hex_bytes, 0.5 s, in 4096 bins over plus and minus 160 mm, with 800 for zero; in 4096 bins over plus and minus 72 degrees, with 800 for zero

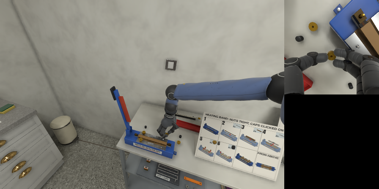R 178 715 581, 0 100 0, -91 0 -42, 12, tips 0 -20 159, 15 14 161, -15 14 160. Camera 767, 0 54 84, 100 0 0

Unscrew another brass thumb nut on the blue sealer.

7F98079947FE7F2C89FFF800800800800800800800800800
